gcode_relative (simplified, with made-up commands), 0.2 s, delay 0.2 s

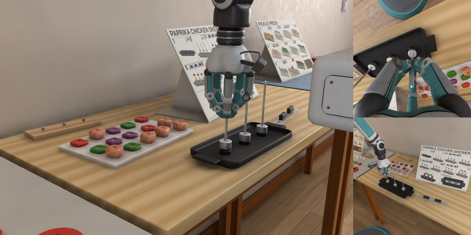R 442 -71 106, 1 0 -100, 97 23 1, 2, tips 0 -9 145, 9 -3 145, 7 7 146, -4 8 145, -8 -3 145. Base. Camera 17 628 334, 61 -74 -29, -77 -63 0

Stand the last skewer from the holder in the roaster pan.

G91 G1 X-0.1 Y0.2 Z-0.3 A-0.2 B0.1 C-22.6 S0.0
M100 (thumb) 0.0 1.8 -1.1
M100 (middle) -1.0 0.0 -0.9
M100 (ring) 0.1 -1.1 -0.2
M100 (little) 1.1 0.2 -1.1
